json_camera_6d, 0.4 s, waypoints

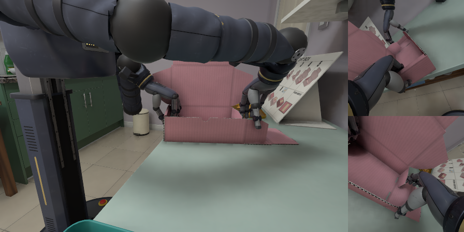R 229 8 528, -1 96 27, 3 -27 96, 93, tips 14 -13 123, 21 93 126, 4 96 125, -13 97 122, -28 97 106. L -15 15 578, 14 96 26, -99 11 12, 3, tips 16 -31 123, 19 -49 124, 4 -49 126, -12 -57 120, -28 -51 109. Base. Camera 1011, 1 -96 -27
{"right": {"position": [0.229, 0.008, 0.528], "rotation": [-0.999, -0.015, 0.028, 0.031, -0.269, 0.963], "gripper": 0.093, "thumb": [0.014, -0.013, 0.123], "index": [0.021, 0.093, 0.126], "middle": [0.004, 0.096, 0.125], "ring": [-0.013, 0.097, 0.122], "little": [-0.028, 0.097, 0.106]}, "left": {"position": [-0.015, 0.015, 0.578], "rotation": [-0.086, 0.270, -0.959, -0.986, 0.115, 0.120], "gripper": 0.003, "thumb": [0.016, -0.031, 0.123], "index": [0.019, -0.049, 0.124], "middle": [0.004, -0.049, 0.126], "ring": [-0.012, -0.057, 0.120], "little": [-0.028, -0.051, 0.109]}, "base": [0.000, 0.000, 0.000]}

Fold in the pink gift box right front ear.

{"right": {"position": [0.229, 0.010, 0.544], "rotation": [-1.000, -0.007, 0.002, 0.004, -0.269, 0.963], "gripper": 0.074, "thumb": [0.015, -0.011, 0.124], "index": [0.021, 0.077, 0.126], "middle": [0.004, 0.078, 0.126], "ring": [-0.013, 0.078, 0.122], "little": [-0.027, 0.079, 0.109]}, "left": {"position": [-0.014, 0.016, 0.578], "rotation": [-0.083, 0.270, -0.959, -0.986, 0.116, 0.118], "gripper": 0.000, "thumb": [0.020, -0.063, 0.109], "index": [0.020, -0.032, 0.115], "middle": [0.005, -0.033, 0.116], "ring": [-0.012, -0.056, 0.120], "little": [-0.027, -0.049, 0.108]}, "base": [0.000, 0.000, 0.000]}
